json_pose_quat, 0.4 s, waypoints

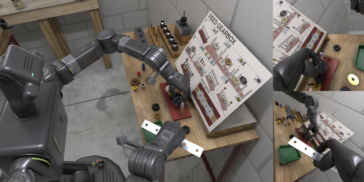R 508 -107 138, 25 28 -93, 62 69 37, 26, tips 15 25 124, 23 66 125, 6 67 125, -10 43 56, -22 42 51. L 597 95 79, 0 0 -100, -85 53 0, 10, tips 15 -33 124, 24 -57 125, 6 -60 125, -10 -43 56, -22 -42 51. Base. Camera 404 -448 782, 2 67 -74, 98 -14 -10
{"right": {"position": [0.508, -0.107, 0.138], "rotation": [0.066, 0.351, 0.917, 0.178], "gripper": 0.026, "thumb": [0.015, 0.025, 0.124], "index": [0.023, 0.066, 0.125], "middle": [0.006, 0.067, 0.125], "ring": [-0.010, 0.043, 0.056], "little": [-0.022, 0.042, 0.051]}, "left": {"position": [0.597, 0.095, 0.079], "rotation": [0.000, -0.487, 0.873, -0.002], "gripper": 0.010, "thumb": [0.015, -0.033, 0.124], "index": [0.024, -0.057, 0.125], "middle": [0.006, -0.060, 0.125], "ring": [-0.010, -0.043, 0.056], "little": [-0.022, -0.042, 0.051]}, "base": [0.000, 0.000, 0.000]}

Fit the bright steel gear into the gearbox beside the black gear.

{"right": {"rotation": [0.067, 0.353, 0.916, 0.177], "gripper": 0.011, "thumb": [0.017, 0.050, 0.116], "index": [0.021, 0.052, 0.122], "middle": [0.006, 0.057, 0.121], "little": [-0.021, 0.041, 0.052]}, "left": {"position": [0.597, 0.095, 0.074], "gripper": 0.000, "thumb": [0.014, -0.046, 0.119], "index": [0.022, -0.052, 0.124], "middle": [0.005, -0.052, 0.122], "little": [-0.021, -0.040, 0.051]}}
